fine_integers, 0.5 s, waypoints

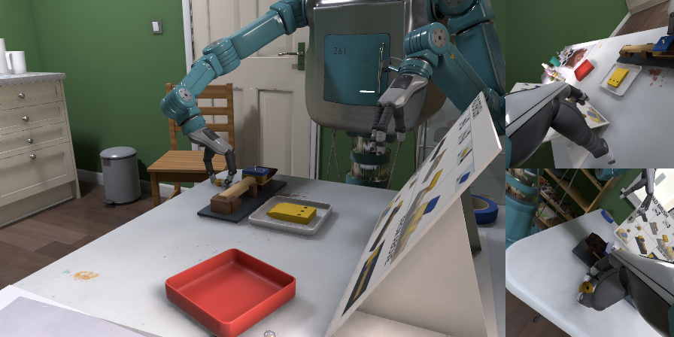R 519 -155 756, 0 0 -100, -26 97 0, 22, tips 15 28 124, 22 65 126, 4 65 124. L 388 232 891, 0 0 -100, -100 0 0, 96, tips 15 12 123, 21 -106 124, 4 -106 125. Base. Camera 1188 586 1098, -70 -65 -30, -68 73 -2
51889,-15546,75617,4151,-31113,-6,2190,1520,2820,12413,2161,6491,12566,357,6531,12440,38812,23216,89126,22214,-22212,1,9600,1510,1198,12309,2122,-10566,12424,413,-10620,12530,0,0,0

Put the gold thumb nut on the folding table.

51873,-15604,75475,4144,-31105,15,4512,1507,1729,12410,2144,7937,12452,376,7687,12437,38832,23208,89137,22214,-22214,1,9600,1510,1198,12309,2122,-10566,12424,413,-10620,12530,0,-2,-1
